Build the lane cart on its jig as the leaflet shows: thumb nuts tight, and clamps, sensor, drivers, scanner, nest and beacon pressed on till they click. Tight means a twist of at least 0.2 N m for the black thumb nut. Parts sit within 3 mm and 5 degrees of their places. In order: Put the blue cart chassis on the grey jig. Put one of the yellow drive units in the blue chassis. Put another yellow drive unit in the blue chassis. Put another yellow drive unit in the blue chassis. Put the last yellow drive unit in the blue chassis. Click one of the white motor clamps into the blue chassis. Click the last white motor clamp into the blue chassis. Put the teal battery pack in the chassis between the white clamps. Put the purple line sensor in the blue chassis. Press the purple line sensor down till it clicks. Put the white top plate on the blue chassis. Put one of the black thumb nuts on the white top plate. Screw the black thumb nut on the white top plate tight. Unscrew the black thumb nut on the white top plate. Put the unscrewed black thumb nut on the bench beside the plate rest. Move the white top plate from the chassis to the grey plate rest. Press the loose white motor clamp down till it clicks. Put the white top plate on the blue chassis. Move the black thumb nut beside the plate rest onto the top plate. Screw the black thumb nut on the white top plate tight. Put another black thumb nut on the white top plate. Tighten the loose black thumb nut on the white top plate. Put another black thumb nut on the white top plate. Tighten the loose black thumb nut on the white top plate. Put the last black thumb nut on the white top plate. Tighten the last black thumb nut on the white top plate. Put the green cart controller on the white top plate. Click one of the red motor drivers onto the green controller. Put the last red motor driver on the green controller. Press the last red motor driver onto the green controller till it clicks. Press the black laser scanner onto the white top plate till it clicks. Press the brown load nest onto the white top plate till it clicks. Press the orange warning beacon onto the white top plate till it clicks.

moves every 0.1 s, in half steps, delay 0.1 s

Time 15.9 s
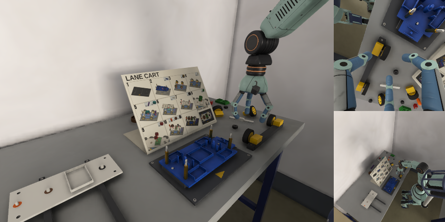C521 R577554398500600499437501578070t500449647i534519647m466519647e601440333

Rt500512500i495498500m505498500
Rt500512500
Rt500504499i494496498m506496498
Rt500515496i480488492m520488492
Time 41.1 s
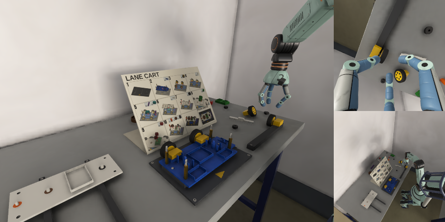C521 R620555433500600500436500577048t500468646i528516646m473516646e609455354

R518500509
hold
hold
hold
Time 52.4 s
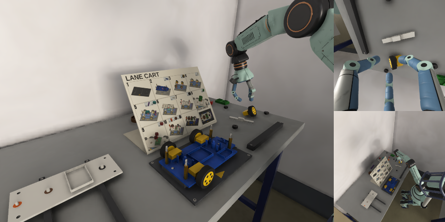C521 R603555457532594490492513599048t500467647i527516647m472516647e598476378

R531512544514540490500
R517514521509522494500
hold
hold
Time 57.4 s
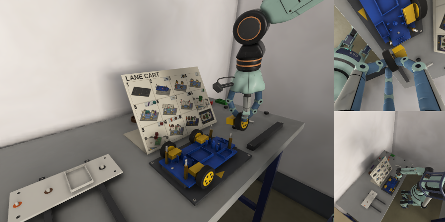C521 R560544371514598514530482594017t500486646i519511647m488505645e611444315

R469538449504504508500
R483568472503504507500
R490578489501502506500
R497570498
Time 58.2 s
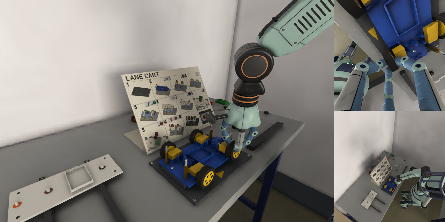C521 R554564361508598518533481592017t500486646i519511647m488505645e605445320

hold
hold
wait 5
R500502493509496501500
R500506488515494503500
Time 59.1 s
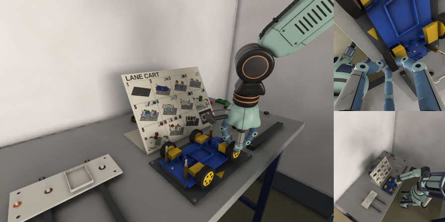C521 R554565361507598518533480592017t500486646i519511647m488505645e606445320

R502504489511496502500
R499500497504498501500
R500500500
R500500500
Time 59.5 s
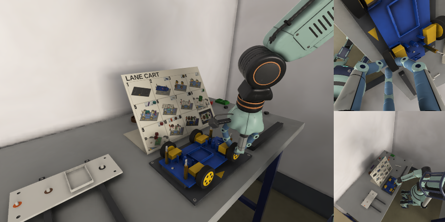C521 R554565360506597525531474592017t500486646i519511647m488505645e607445319

hold
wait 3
R503502499498500499500
R504506498
R501508498
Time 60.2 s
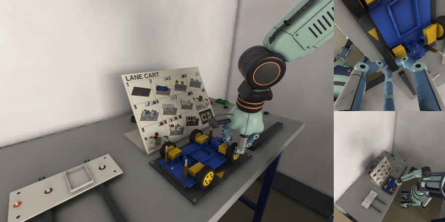C521 R554565360506597525531475592017t500486646i519511647m488505645e607445319

R500508500
R499506502
R499506502
R500508500
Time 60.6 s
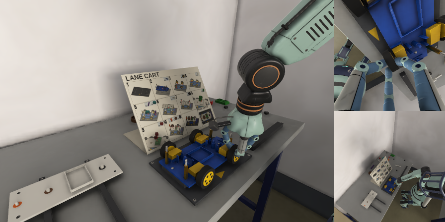C521 R554567360506597525531475592017t500486646i519511647m488505645e605445320

R500510500
R500512500
hold
hold
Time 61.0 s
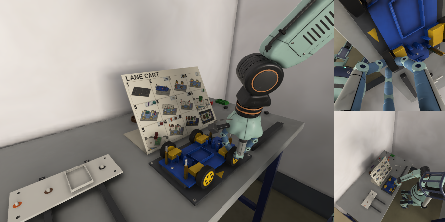C521 R554569360506597525531475592016t500486646i519511647m488505645e604445320

R500500500t500498501i496498499m498505502
Rt500496502i494497499m496508504
Rt500496502i492495498m495510504
Rt500497502i490494497m497510503
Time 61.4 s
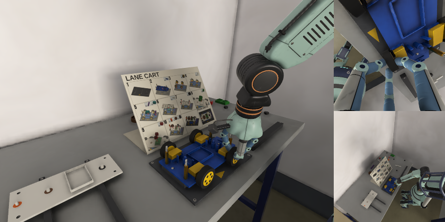C521 R554569360506597525531475592022t500483647i519511648m485509648e604445320

Rt500499500i488492495m501506500
Rt500503499i487491494m506501498
Rt500502499i494495497m503500498
Rt500500501i501500500m500500501
R501500498t500497500i502502500m498501500
Rt500495500i504502500m496503500
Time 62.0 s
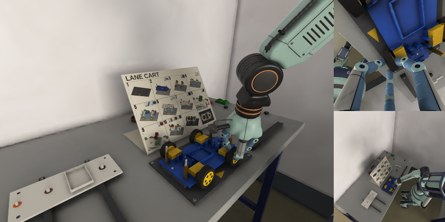C521 R554569360506597525531475592025t500482648i519511648m482512649e604445320

R500498500t500489499i508504499m491505499
R500496500t500487499i512507499m489505499
R499482497499492497500t500491499i507504499m493503498
R501460498496478495500i502501499
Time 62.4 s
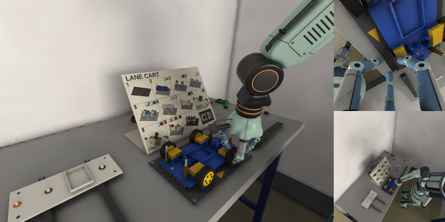C521 R554569360506597525531475592043t500471648i526515647m475516648e604445320

R509444515492456490500m500500499
R523440546490432486500i498499500
R535452574488418482500t500501500
R544468593488414482500
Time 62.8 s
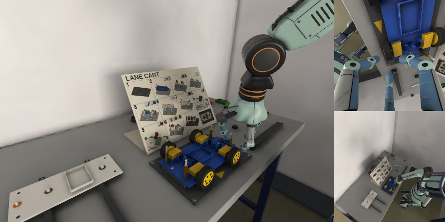C521 R556558364505597522498478598050t500467647i529517647m472517647e612444316

R549480604488414485500
R551488608490414486500
R551494612490412486500
R552500613492412487500
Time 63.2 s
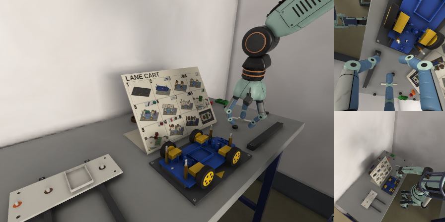C521 R567553385504599515437490577048t500468647i528516647m472517647e608444317

R555504617490408489500
R557508621492406490500
R555512617491408492500
R554518614493408493500
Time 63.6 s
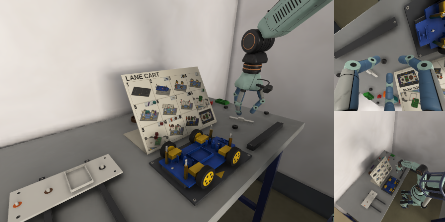C521 R580553414502600509401501511048t500468647i528516647m472517647e600450338

R554526614492408495500
R554532614493408496500
R549538604494412498500
R539544583494422498500
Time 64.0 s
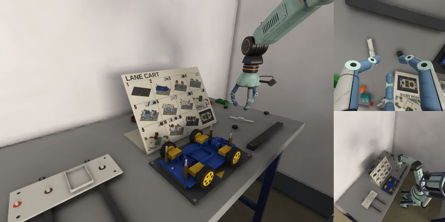C521 R590557435501600503412502453048t500468647i528516647m472517647e600457356

R526546555497440498500
R513540528498462499500
R505528511500480500500
hold
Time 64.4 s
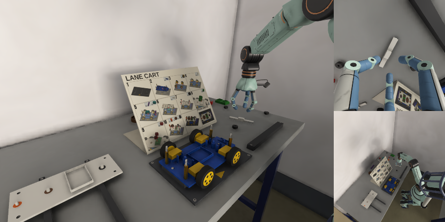C521 R596566448501600499442500419048t500468647i528516647m472517647e602467370

hold
hold
hold
hold
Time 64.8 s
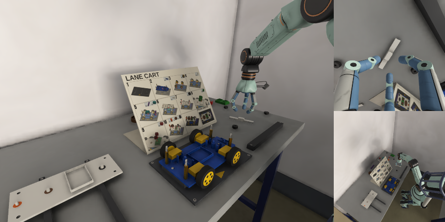C521 R596568448501600500444500417048t500468647i528516647m472517647e602467371

R500522500500498500500
R501542503502498501500
R501550503
R500546500
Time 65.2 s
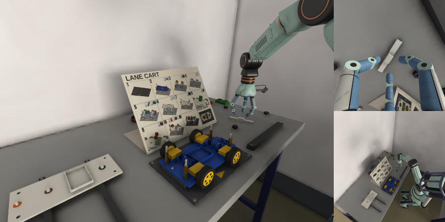C521 R596573449500600500445500416048t500468647i528516647m472517647e601469372

R500534500
R500520500
R500508500
hold
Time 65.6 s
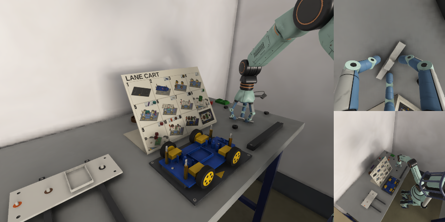C521 R596580449500600500445500416048t500468647i528516647m472517647e601472375

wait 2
Rt500506500i495497500m505497500
hold
Rt500506500m505497500
Rt500506500i495497500m505497500
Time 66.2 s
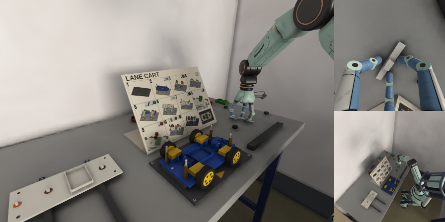C521 R596580449500600500445500416039t500474647i524514647m476514647e601472375

Rt500506500i495497500m505497500
Rt500506500m505497500
Rt500506500i495497500m505497500
Rt500506500i495497500m505497500
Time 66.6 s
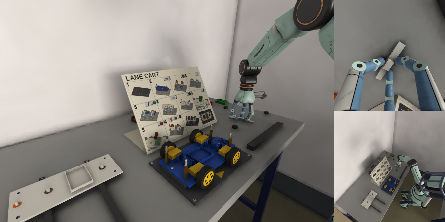C521 R596580449500600500445500416027t500480647i519511647m481512647e601472375

Rt500501500i495497500m505497500
Rt500508497i491495496m509494496
Rt500522488i475485483m525485483
Rt500534477i463478467m537478467
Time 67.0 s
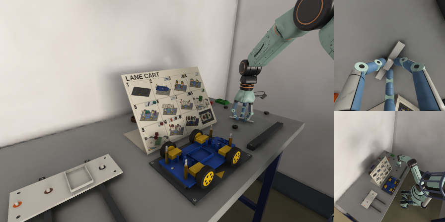C521 R596580449500600500445500416021t500482648i516510648m484510648e601472375

R498488496t500537472i467477467m536475462
R490468489500502500500i472477469m526476472
R473456468500504500500t500535474m529477468
R451458439500508500500t500534475
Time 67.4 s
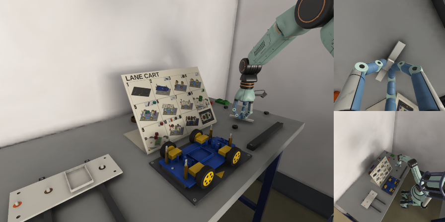C521 R595577448500600500445500417009t500485646i505510642m494510642e601470373

R436464419500510500500
R427468407500510500500
R427470407498510499500
R424470405497510501500
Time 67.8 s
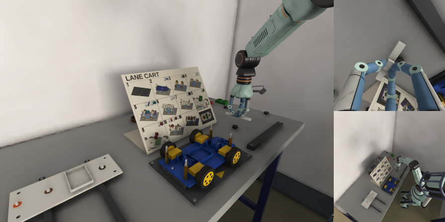C521 R582569432500600501439501421009t500485646i505510642m495510642e597460359

R424472405497510501500
R425472403499510502500
R426472406499510502500
R424470405497510501500
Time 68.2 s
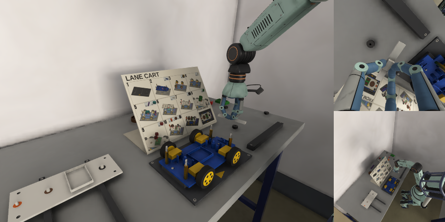C521 R566562411500600501433501425009t500485646i505510642m495510642e595453343

R424470405497510501500
R426472406499510502500
R431480412499508502500
R440494424497508501500
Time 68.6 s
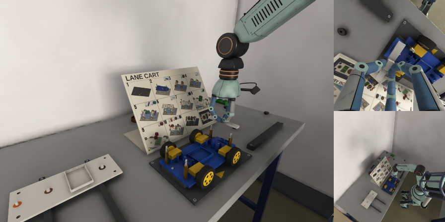C521 R550556390500600501428501431009t500485646i505510642m495510642e596449331

R456518447497508501500
R474542471497506501500
R489548488497504501500
R498536496
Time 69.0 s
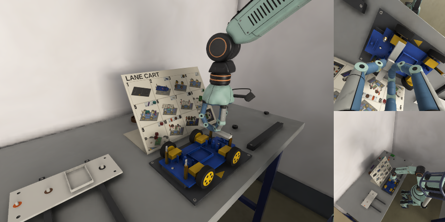C521 R540559377501600501424501435009t500485646i505510642m495510642e594449329

R501520498
R500508500
R499502502502502501500
hold
